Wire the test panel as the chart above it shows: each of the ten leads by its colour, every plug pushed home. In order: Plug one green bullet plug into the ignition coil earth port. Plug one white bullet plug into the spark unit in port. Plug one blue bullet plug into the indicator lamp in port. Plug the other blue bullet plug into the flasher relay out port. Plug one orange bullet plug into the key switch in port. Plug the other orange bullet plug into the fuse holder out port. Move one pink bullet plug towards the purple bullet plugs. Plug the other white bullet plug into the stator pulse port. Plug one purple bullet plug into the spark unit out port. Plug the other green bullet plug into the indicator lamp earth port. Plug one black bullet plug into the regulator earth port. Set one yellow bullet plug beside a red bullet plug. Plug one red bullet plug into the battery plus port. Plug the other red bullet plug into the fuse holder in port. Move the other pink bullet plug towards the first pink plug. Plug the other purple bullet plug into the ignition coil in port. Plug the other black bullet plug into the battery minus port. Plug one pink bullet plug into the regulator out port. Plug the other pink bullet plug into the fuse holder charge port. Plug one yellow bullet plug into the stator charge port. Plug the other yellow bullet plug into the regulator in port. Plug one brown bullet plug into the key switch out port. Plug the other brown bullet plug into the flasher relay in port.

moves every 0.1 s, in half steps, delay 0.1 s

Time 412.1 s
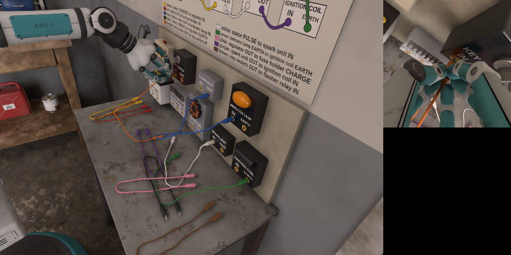C536 R482586443567569528531508405011t500488646i511496646m507510646r491513645l485495646e362549361

Rt500506497i490503494m495491494
Rr505491495
hold
hold
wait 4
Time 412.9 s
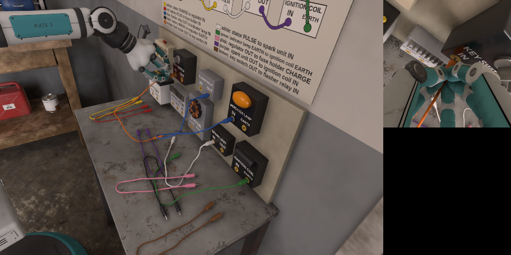C536 R482586443567569528531508405006t500490645i509497645m505508645r493511645l488495645e362549361

R503498499
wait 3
R504498499
R508498501
R508500503
R508500503
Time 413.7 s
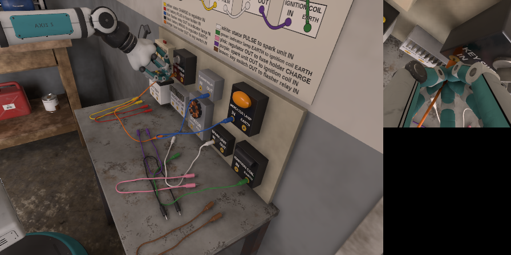C536 R483586443567569528531508405006t500490645i509497645m505508645r493511645l488495645e362549361

R509500503
R509500503
R509500503
R511500504
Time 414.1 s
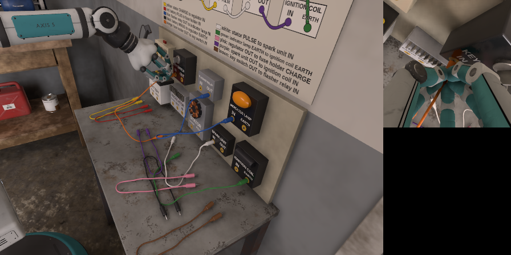C536 R483586444567569528531508405006t500490645i509497645m505508645r493511645l488495645e363549362

R511500504
R509500503
R511500504
R511500504
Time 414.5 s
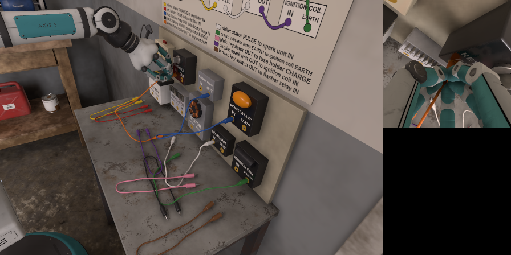C536 R484586444567569528531508405006t500490645i509497645m505508645r493511645l488494645e364549363

hold
hold
R504500499
R499500497
R496500494
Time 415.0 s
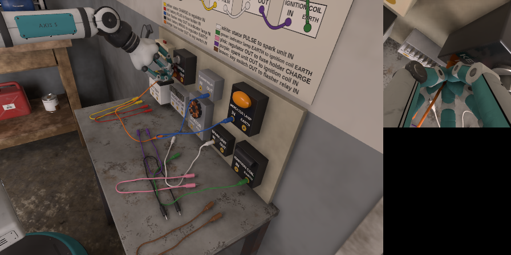C536 R484586444567569528531508405005t500490645i509498645m503508644r494511645l489494645e364550363

R494500494
Rt500503499i494502497m498495498r501495498l505504498
Rt500504498i492502496m498494497r502494497l506505497
Rt500505497i491503495m497493496r503492496l507505495
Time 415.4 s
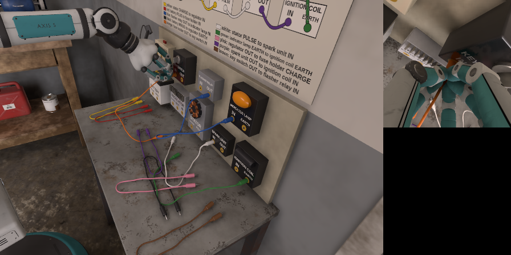C536 R484587444567569528531509405005t500490645i510497645m504508645r495511645l489494645e363549362

R497498497t500506497i489503494m495492495r504491495l509506495
hold
Rt500502498i494502496m498496497r501494497l505504497
R495498496t500499500i499500499m502500500r499498500l501503499
R494496494t500492501i507497501m506506502r495503502l494501501
R490492492t500496501i504498501m504504502r496501502l496502501
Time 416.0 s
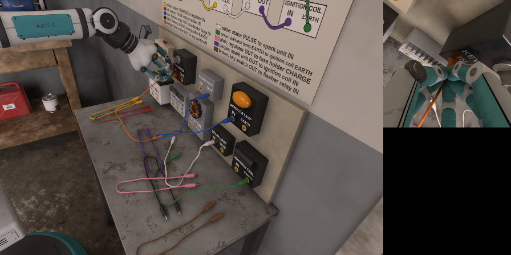C536 R483587444567569528531508405007t500488646i511497646m505509645r495512645l489494646e363549362

R488482491t500494501i506498501m505506501r494504501l493501501
R486476491t500498500i503499500m502502500r497502500l497500500
R483478488t500495500i505499500m504504500r497504500l495499500
R483482483t500499500i502500500m501502500r499501500l499499500
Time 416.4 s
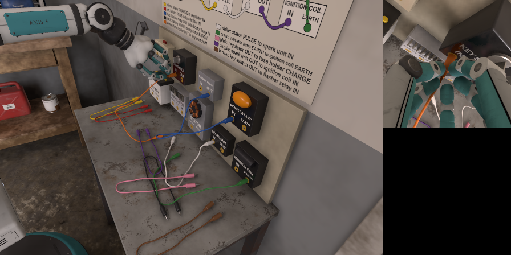C536 R480583442567569528531508405019t500482646i516495646m510514646r489514646l483495647e361549360

R482486472499498502500t500496500i504499500m503504500r498503500l496499500
R485490459501498504500t500498500i502499500m501502500r499502500l498499500
R490496450499500508500t500495500i505498500m503504500r497504500l495498500
R494502445498500510500t500493500i507497500m505506500r496506500l493498500
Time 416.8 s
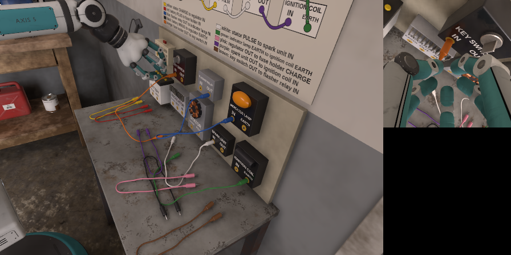C536 R477581436565570529532509406027t500479646i520494646m512517646r487517646l480494646e356548356

R495512449498500510500t500490500i510497500m506508500r494508500l491497500
R496520452498500510500t500492500i509497500m505507500r495507500l492497500
R497532456498500510500t500495500
R497540461498500510500
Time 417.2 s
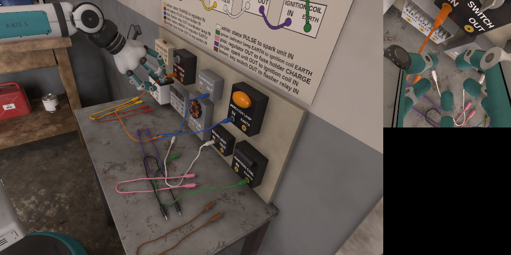C536 R476585425560575528531510406046t500468646i529490646m518525646r482525646l471490646e353547353

R496542463498500510500
R498542465498500510500l499500500
R496542469498500510500
R496546475497500509500
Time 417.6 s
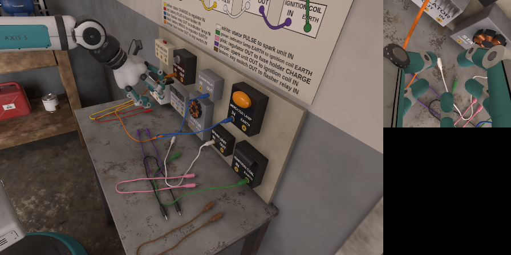C536 R475594417554580528531512406049t500467646i531490646m519526646r481526646l469490646e352547352

R498548489497500508500
R498552499498500510500
R497554503498500510500
R499552504498500510500
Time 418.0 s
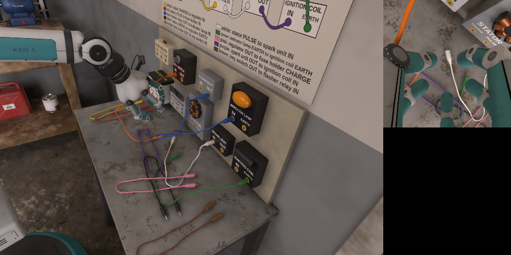C536 R474606416548584526530513405049t500467646i531490646m519526646r481526646l469490646e353547352

R500552506498500510500
R502554507499500508500
R501546509499498508500
R499540508499498508500
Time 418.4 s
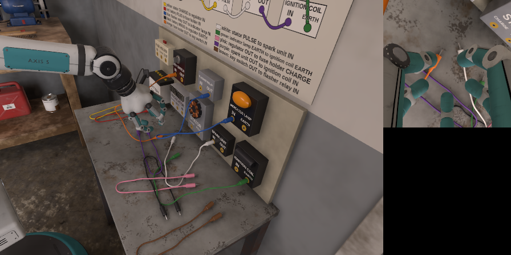C536 R474618417542587525529514405049t500467646i531490646m519526646r481526646l469490646e358548354

R498530506500500506500
R499520504
R500508500
hold
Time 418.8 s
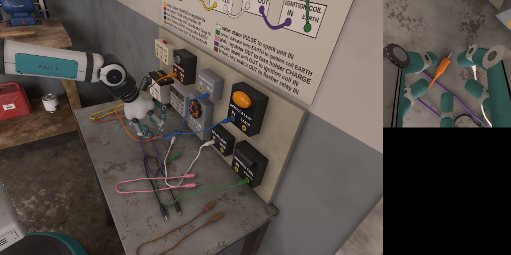C536 R474624419539589525529514405049t500467646i531490646m519526646r481526646l469490646e361548356

hold
hold
R498502499t500503500i497501500m499498500r502498500l503501500
R500506500499502502500t500506500i494502500m497495500r504495500l506502500
R500508500t500509500i491503500m495493500r506492500l509503500
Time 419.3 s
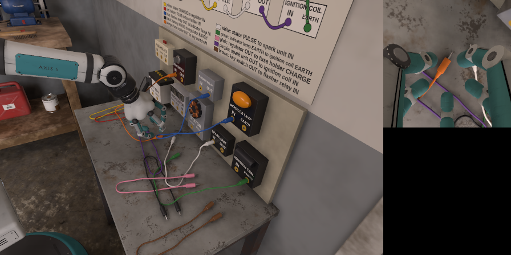C536 R474625419539589525529514405047t500469646i530490646m518525646r482525646l470490647e361548356

R502508501500502500500t500510500i490503500m493491500r506491500l511503500
R500510500500502500500t500502499i496501499m498497499r502497499l504501499
R500510500499502502500t500500501i499500500m500501500r500499500l501500500
R501510498499502502500t500502500i498501500m499499500r501498500l502501500
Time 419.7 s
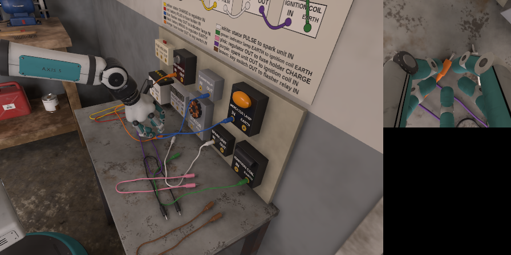C536 R474627419538589524527514405029t500477646i522493646m513518646r487518646l479493646e362549357

R501510498500502500500t500501500i499501500m500499500r501499500l501501500
R501510498500504500500i500501500m500501500r501500500l500501500
R500510500t500502500i498501500m499499500r501499500l502501500
R500508500t500501499i498500499r501498499l502500499
